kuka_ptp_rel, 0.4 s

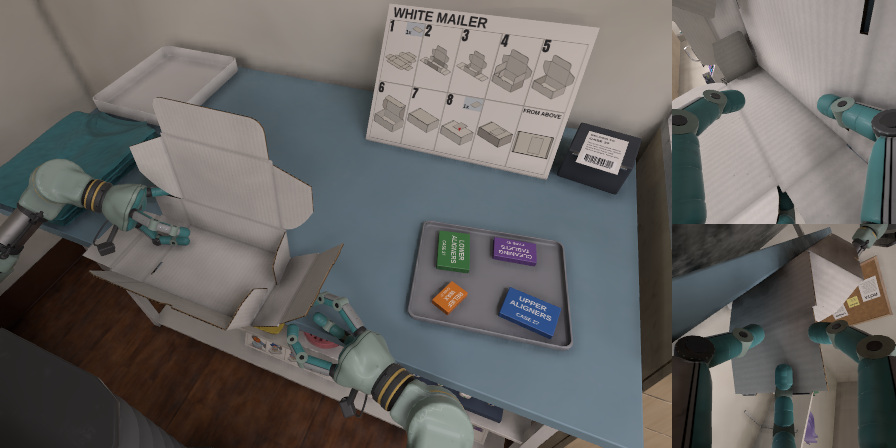R joints 0 43 1 102 145 -74 -85, 431 -230 920, 35 93 -6, -43 22 88, 45, tips 0 -29 147, 29 17 146, -25 14 146. L joints 28 29 -20 102 -119 82 122, 521 87 910, 26 -86 -43, -30 36 -89, 75, tips 0 42 145, 41 -24 147, -41 -23 147. Torso joints 356. Base. Camera 169 -425 1511, 58 30 -76, 40 -91 -6

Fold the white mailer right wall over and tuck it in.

R: PTP_REL {A1 2.91, A2 -0.99, A3 -1.36, A4 1.13, A5 -1.99, A6 -2.94, A7 -3.53}
R: GRIP(74.5)
R: SET_thumb({thumb_x 0.0, thumb_y -9.7, thumb_z 0.0})
R: SET_index({index_x 6.9, index_y 3.6, index_z 0.2})
R: SET_middle({middle_x -14.5, middle_y 8.6, middle_z -1.8})
L: PTP_REL {A1 -0.02, A2 0.01, A3 0.01, A4 0.05, A5 -0.01, A6 0.00, A7 0.03}
L: GRIP(102.4)
L: SET_middle({middle_x 0.0, middle_y -1.3, middle_z 0.0})
